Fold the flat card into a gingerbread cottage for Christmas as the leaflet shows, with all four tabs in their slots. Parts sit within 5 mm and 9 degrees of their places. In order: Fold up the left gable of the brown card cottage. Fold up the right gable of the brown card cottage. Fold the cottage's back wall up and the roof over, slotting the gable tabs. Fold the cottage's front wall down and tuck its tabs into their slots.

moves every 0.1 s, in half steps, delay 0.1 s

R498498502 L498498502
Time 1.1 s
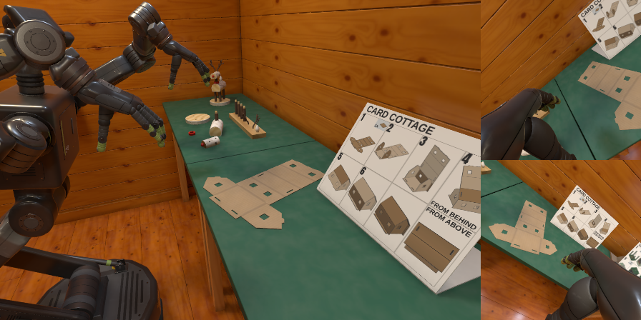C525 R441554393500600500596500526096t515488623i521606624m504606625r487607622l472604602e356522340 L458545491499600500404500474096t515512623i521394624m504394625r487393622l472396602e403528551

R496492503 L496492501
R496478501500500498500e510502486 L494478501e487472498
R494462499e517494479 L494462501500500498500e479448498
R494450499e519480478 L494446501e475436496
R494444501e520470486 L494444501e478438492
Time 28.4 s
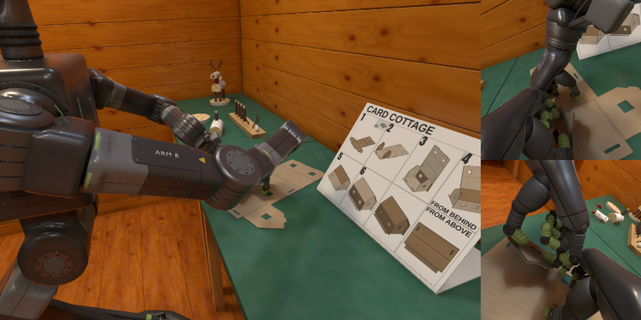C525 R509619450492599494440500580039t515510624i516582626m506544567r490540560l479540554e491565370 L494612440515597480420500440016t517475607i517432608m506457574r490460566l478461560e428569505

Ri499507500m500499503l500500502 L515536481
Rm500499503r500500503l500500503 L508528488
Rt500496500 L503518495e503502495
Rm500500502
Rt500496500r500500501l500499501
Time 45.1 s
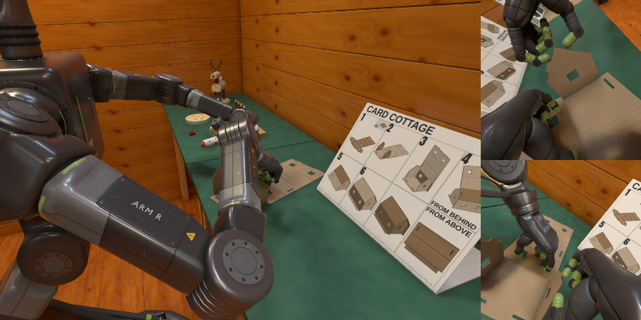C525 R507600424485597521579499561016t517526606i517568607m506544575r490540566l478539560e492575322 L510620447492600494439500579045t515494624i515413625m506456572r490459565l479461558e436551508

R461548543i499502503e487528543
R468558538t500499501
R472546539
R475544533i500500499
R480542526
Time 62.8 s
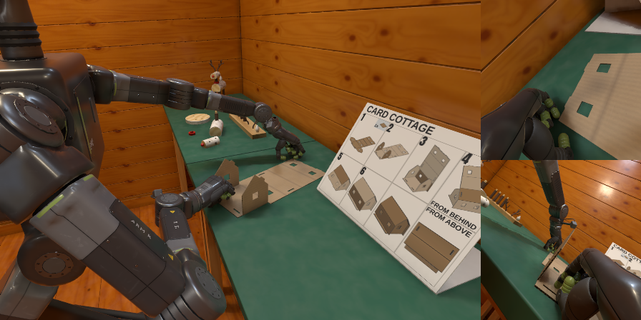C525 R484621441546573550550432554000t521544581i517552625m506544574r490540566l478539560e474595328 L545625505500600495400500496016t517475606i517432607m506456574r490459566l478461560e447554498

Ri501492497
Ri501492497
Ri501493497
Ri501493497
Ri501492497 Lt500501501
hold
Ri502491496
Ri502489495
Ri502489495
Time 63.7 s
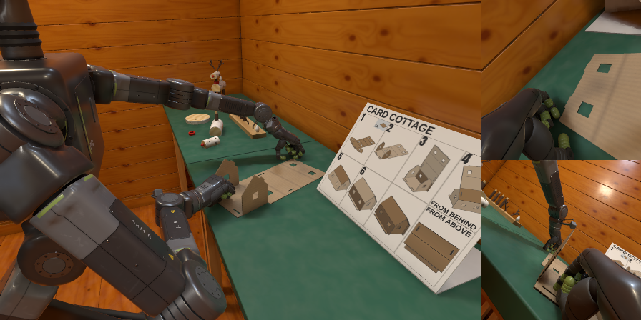C525 R485621441547573550549431554000t521544581i518547624m506544574r490540566l478539560e474595328 L545625505501600495400500496016t517475606i517431607m506456574r490459566l478461560e447554498

R497506496 Lt500500501
R493514493 L495506495i499497502
R490518492i502490495 L495506493
Ri502489495 L492506491500500502500t500501501
R495516495i502489495 L490506490
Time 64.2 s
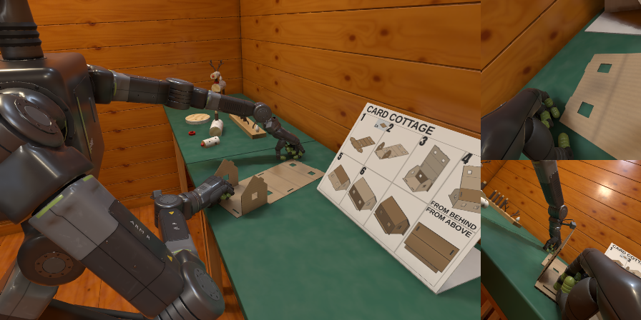C525 R484621440547572551549431553000t521544581i517549625m506544574r490540566l478539560e474595327 L544625504501600495400500495016t517474607i517430608m506456574r490459566l478461560e446553499

Ri502489496 L488508488
L488508490i500500501
Li500501501
Ri503485494 L495506495t500499499i500502499l501500499
Ri503485493 L493500495t501494498i501507498m500500498r500500498l501500498
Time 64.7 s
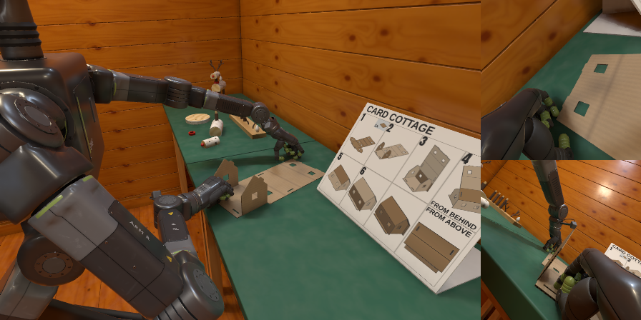C525 R484621440547572551549431553000t521544581i517550625m506544574r490540566l478539560e473595327 L543625503501600495400501495019t517475607i516427608m506456574r490459566l478461560e445553501

Ri503485493 L493492493t501490496i502511496m500500497r500500497l501500497
L495484495t501487495i503516494m500500497
Ri503487494 L497476492t501490496i503515493m500500497r500500497l500500497
L496472490t499509502i500500501m500501500r499500500l500500499
Ri502489495 L494470489t499512504m500500504r500500502l500500502
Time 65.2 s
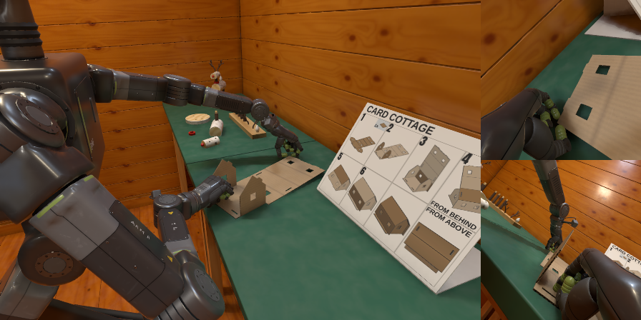C525 R484621440547572551549431553000t521544581i518545623m506544574r490540566l478539560e474595327 L543621504500600495400500495002t518462602i518435606m506456570r490459563l479461556e444551502

Ri502488495 L492466487i499496502m500500504r500500502l500501502
L492458491r500500502l500500502
L490452490r500500502l500500502
Ri501489494 L486448490i500502499
L485442486i501503498l500500501e483462521
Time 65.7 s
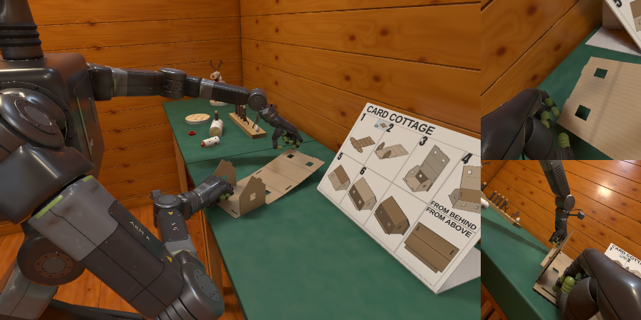C525 R484621440547572551549431553000t521544581i519544623m506544574r490540566l478539560e474595327 L541611501500600495400500495017t517474606i516428609m506456574r490460566l479461559e441546506

Ri501491495 L485440482i501504498
Ri501490495 L482436481i501505498
Ri500493496 L476432480500502502500
Ri501494497 L472430478500506500500
Ri501492496 L470428477498510500500i500500501
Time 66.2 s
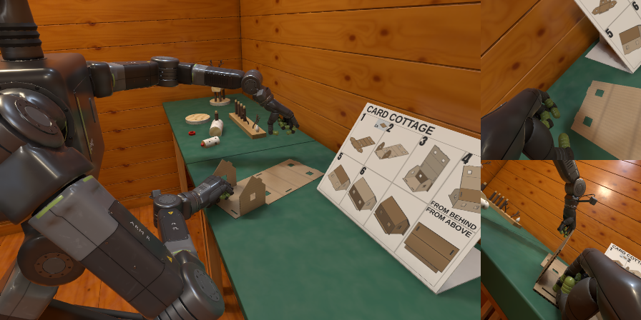C525 R484621440547572551549431553000t521544581i518545623m506544574r490540566l478539560e474595327 L536594497500600495400500496016t517475606i517432607m506456574r490460566l479461560e436537511

Ri501493497 L463426474496510501500
L458424469496512501500e463464521
L451428462496512501500i500499500
Ri501492496 L445434455496512503500
Ri502491496 L441442453496512503500
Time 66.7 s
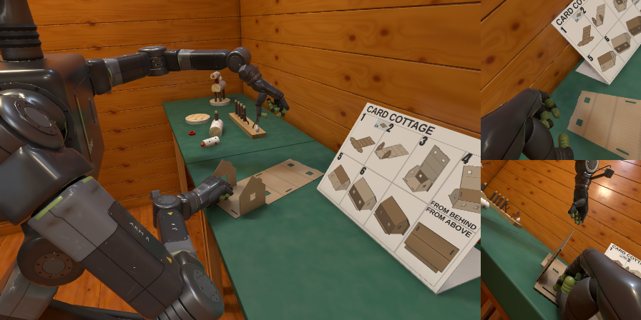C525 R483621440547572551549431553000t521544581i517546624m506544574r490540566l478539560e474596327 L524575488500600493400500506016t517475606i517432608m506456574r490460566l479461560e426528517

L437446452496512501500
L435452452496512501500
L433460451496510503500
Ri501487494 L435470450498506502500e465484510
L444480457e471484507
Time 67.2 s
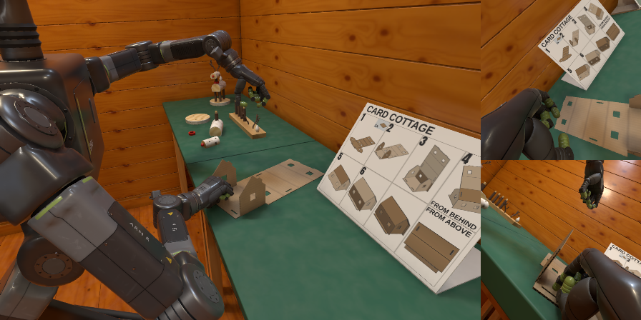C525 R484621440547572551549431553000t521544581i519547624m506544574r490540566l478539560e474595327 L506562475498600491401500516016t517475606i517431608m506456574r490460566l479461560e416524521

Ri502487494 L469490475
Ri501489495 L492498491
Ri502489495
hold
Ri501488494
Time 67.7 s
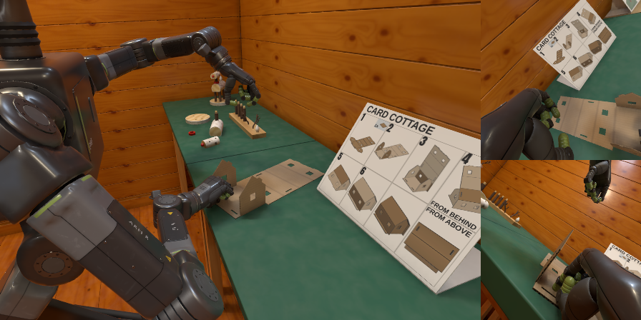C525 R484621440547572551549431553000t521544581i519546624m506544574r490540566l478539560e473595327 L500561471498600491401500516016t517475606i517431608m506456574r490460566l479461560e412522522

hold
Ri502488494 L502500502
Ri503487494 L504500501
hold
hold
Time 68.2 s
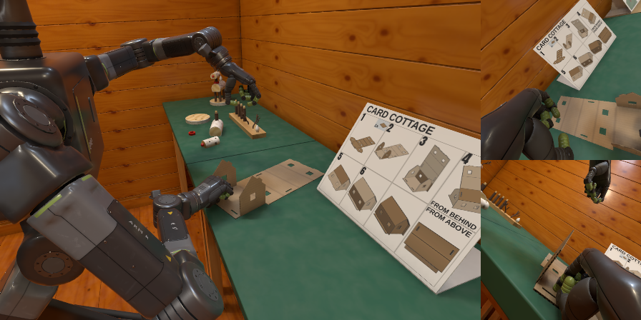C525 R483621440547572551549431553000t521544581i518545623m506544574r490540566l478539560e473595327 L501561472498600491401499517016t517475606i517431608m506456574r490460566l479461560e412522522

R499516496i502490495 L520510513500498500500
R500514498 L541522527502496500500
R502512498 L558532543502492500500
R502510498i503488495 L570538553502490500500
R500506498 L573542556502490500500
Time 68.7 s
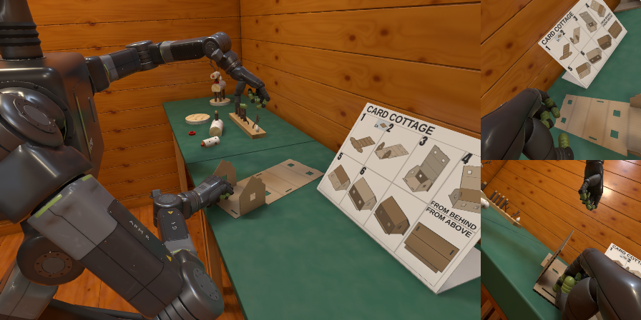C525 R484621440547573551549431553000t521544581i518544623m506544574r490540566l478539560e474595327 L510566479498600491401499512016t517475606i517431608m506456574r490460566l479461560e416524521

R500504498 L572544552504490499500
R500502498i502491495 L570550551504490499500e544516482
R500500498i502491495 L567560547504490497500e545518480
R499498496t500501500i502493496 L562572542504492497500e543528478
R499496496i500497498 L553580537504492497500e543534476
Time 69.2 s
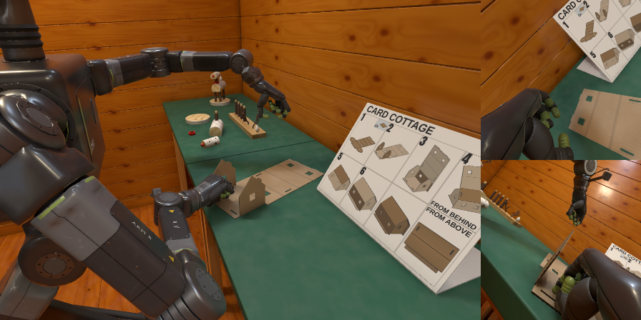C525 R484620440546573550550432554000t521544581i519539621m506544574r490540566l478539560e474596327 L529581493499600493400499504016t517475606i517431608m506456574r490460566l479461560e428529516

R502496498 L547588535502492500500
R502492498 L544588531502494500500
R500492498500500500500 L544592531504494497500
R500492498i498505503 L542594531504494497500
R500494498i498509504 L534590522502494498500
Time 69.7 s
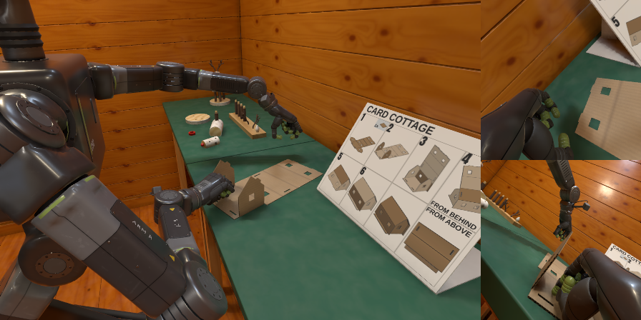C525 R484619440546574550550432554000t521544581i519538620m506544574r490540566l478539560e475595327 L541605503499600494400499498016t517475606i517431608m506456574r490460566l479461560e439541508

R500494498i498508504 L526582510502496498500
R500494498 L513566504
R500494498 L502546500
L498522500
hold
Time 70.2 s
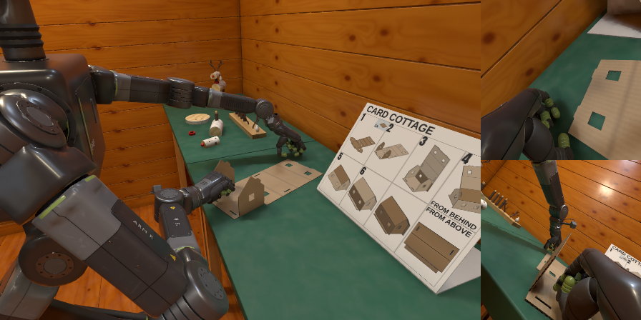C525 R485618440546573550550432554000t521544581i517547624m506544574r490540566l478539560e475595327 L546623506499600495400499496016t517475606i517431608m506456574r490460566l479461560e447553498

hold
L499498496
hold
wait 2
L497496496
hold
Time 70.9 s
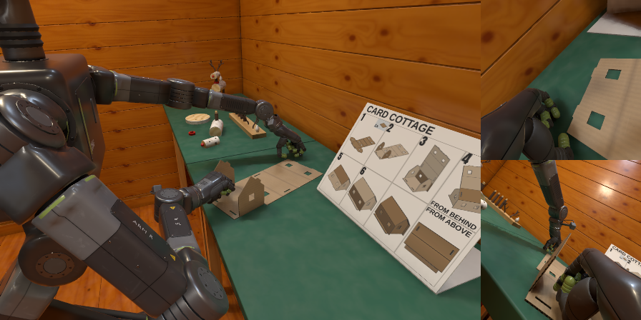C525 R485618440546573550550432554000t521544581i517548624m506544574r490540566l478539560e475595327 L546623506500600495400500496016t517475606i517431608m506456574r490460566l479461560e447553498

hold
L498496498
hold
R495492495500498500500 L494492499e497488507
R492486489 L484484499500498500500
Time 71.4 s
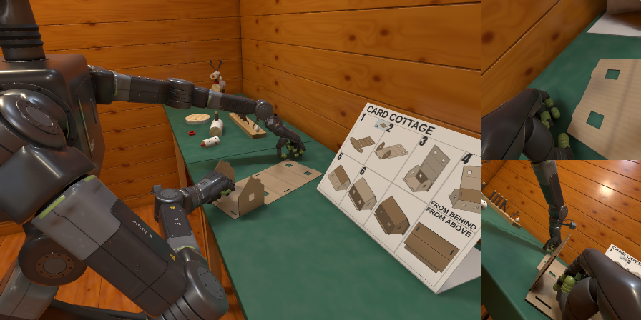C525 R484618440546573550550432554000t521544581i517548624m506544574r490540566l478539560e475595327 L545623505500600495400499496016t517475606i517431608m506456574r490460566l479461560e447553498

R490488490500496500500 L477486498500496500500
R488502492 L479502496
R493508495 L487510494500498500500
R497506496
hold
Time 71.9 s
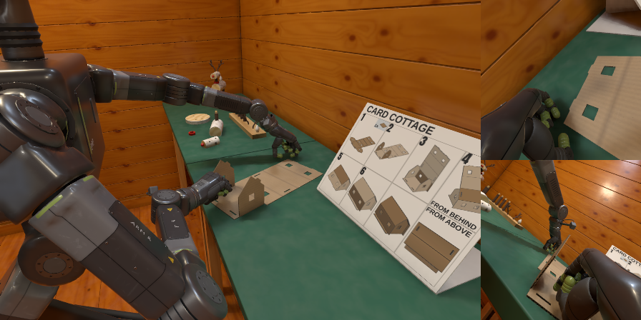C525 R482618439545574551549432555000t521544581i517548624m506544574r490540566l478539560e475594325 L541623505500600495400500494016t517475606i517431608m506456574r490460566l479461560e443550503

L498496498
hold
hold
hold
R500500498 L500498498
R500506498 L500504498
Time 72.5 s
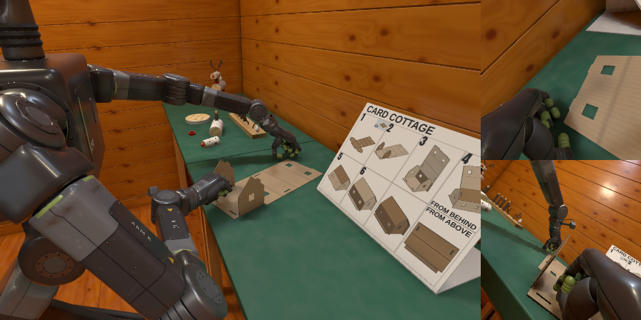C525 R482618439545574551549432555000t521544581i517548624m506544574r490540566l478539560e475594325 L541623505500600495400500493016t517475606i517431608m506456574r490460566l479461560e443550503

R498512498 L499510496
R498510498 L497508496
R498506498 L498504498
R498504498 L500502498
L500502498
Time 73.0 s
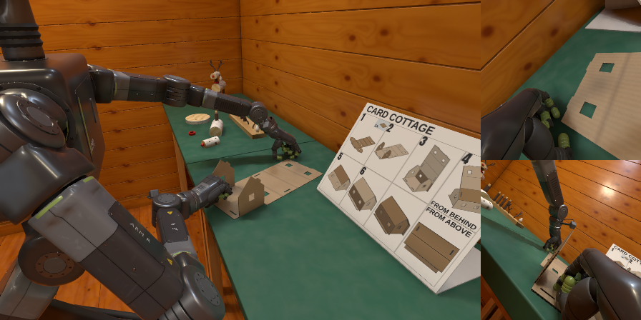C525 R482620439545574551549432555000t521544581i517548624m506544574r490540566l478539560e474595325 L541625505500600495400500493016t517475606i517431607m506456574r490460566l479461560e443552503

R500502498i500499500 L498502498
R500504498 L498504498
Ri500499500
Li499500501
hold
Ri500499500
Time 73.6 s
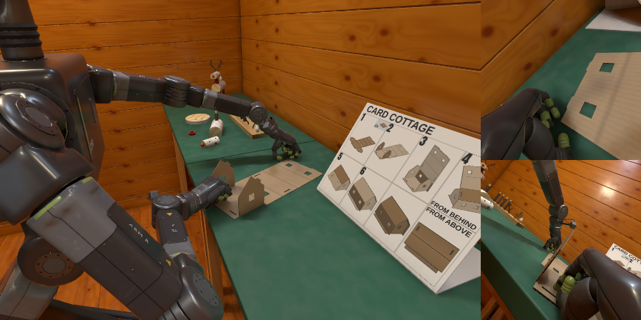C525 R482621439545573551548432555000t521544581i517549625m506544574r490540566l478539560e473595325 L541625505500600495400500493016t517475606i517432607m506456574r490460566l479461560e443552502

R500502498
R497508494 L497502496
R495514493 L497502492500500502500t500501501i499499501
R495514493 L494504491
L490504490
Ri501495499 L490504490
R500510498i501494498 L491502493
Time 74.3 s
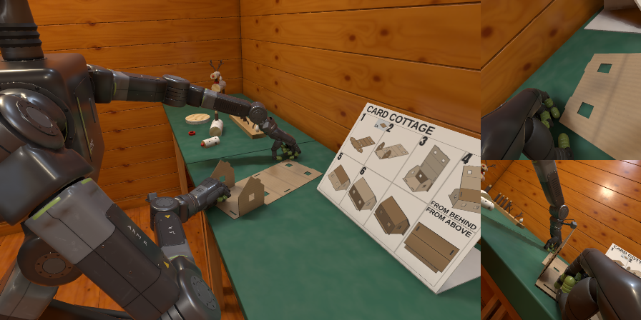C525 R481621438545573551548432555000t521544581i516552626m506544574r490540566l478539560e472596324 L540625504500600495400500493016t517475606i517431607m506456574r490460566l479461560e442551503

Ri501493498 L493502495
Ri501491497 L495502497t501500500
L495498497
L498490498t500499500
L498484498i500502501
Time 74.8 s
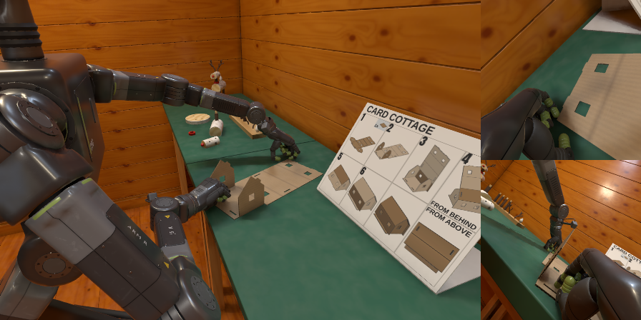C525 R481622438545573551548432555000t521544581i516552626m506544574r490540566l478539560e472596324 L539625503500600495400499493017t517475607i517430608m506456574r490460566l479461560e441551504

L497480496i500503500
Ri502491497 L497476494
L497470492i500503498
Ri502490497 L495462493i501504498
Ri501490496 L492458491
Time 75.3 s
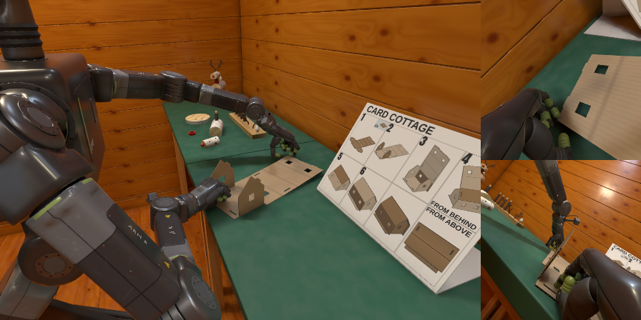C525 R481621438545573551548432555000t521544581i517552626m506544574r490540566l478539560e472596324 L539620503499600495400499493017t517474607i517429609m506456574r490460566l479461560e440548506

Ri501488496 L490452490i501505498
L490446488i501505498e487468517
L487442486i501504498e485464517
Ri502490496 L485438482e483466517
L478436481e479468518
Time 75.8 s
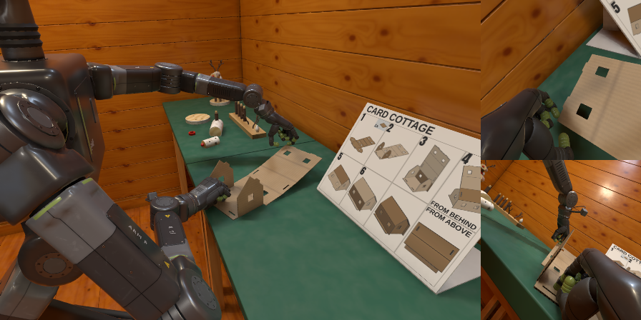C525 R481621438545573552548431555000t521544581i517548625m506544574r490540566l478539560e472596325 L537607501500600495400499493015t517474607i517431608m506456574r490460566l479461560e437541510

L475434482500502500500e475468519
L470430477498506500500
L465426472498508500500
L462422466498510500500
L459424464498512500500
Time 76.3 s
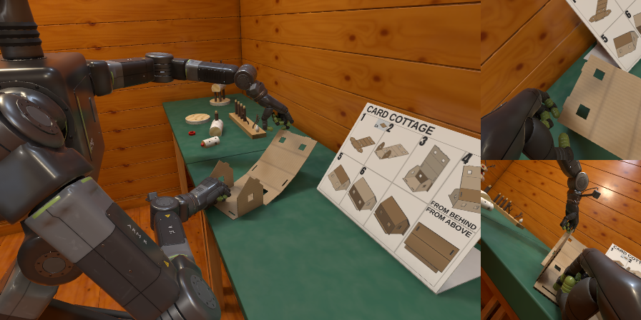C525 R481621438545573552548431555000t521544581i518548625m506544574r490540566l478539560e472596324 L530589496500600495400500496015t517474607i517432607m506456574r490460566l479461560e430533515

L454428459496512501500i500502499
L448430456496512501500e468468514
L443436455496512503500i500501500
L441446453496512503500i499500500
L438454450496512501500
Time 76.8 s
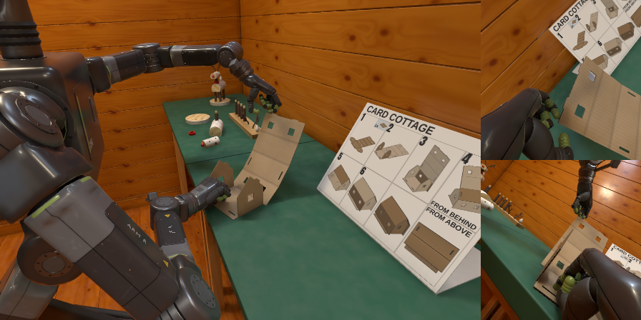C525 R481621438545573552548431555000t521544581i518548625m506544574r490540566l478539560e472595324 L517571485499600492400499507015t517474607i517433607m506456574r490460566l479461560e420525519

L434460447498512500500
Ri501490496 L434468447i499500500
L438476450i499499500
L462486468i499499501
L488496488
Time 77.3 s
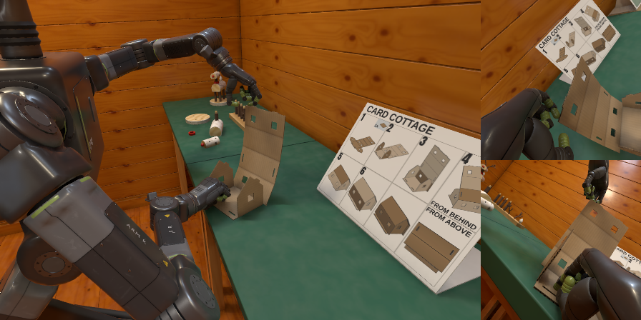C525 R481621438545573552548431555000t521544581i517548625m506544574r490540566l478539560e472595324 L500561472499600491401500514015t517474607i517432607m506456574r490460566l479461560e411523522

hold
hold
hold
hold
L504500497
hold
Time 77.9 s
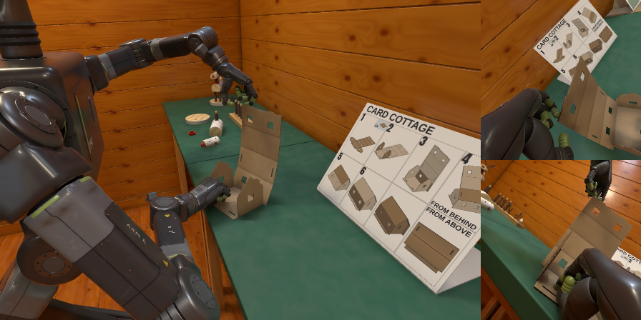C525 R481621438545573552548431555000t521544581i517548625m506544574r490540566l478539560e472595325 L498561470498600491401499514016t517474607i517431608m506456574r490460566l479461560e410523522

hold
hold
L483504483496504501500
L466510467494508501500
L457510463492510501500e477502506
